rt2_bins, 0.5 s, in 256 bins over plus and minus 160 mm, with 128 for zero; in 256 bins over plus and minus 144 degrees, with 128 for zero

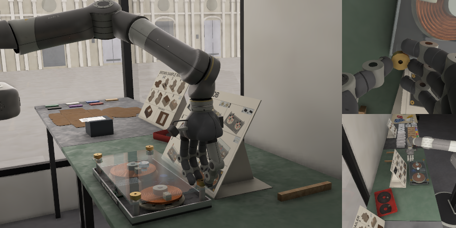R 548 -393 935, 1 -1 -100, -2 100 -1, 20, tips 0 -21 176, 30 11 176, 0 23 178, -30 13 176. Base. Camera -5 -1200 1292, 49 85 -19, 86 -50 -4

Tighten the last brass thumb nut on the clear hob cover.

0 132 126 129 128 128 129 248 128 128 128 128 128 128 128 128 128 128 128 128 128 128 128
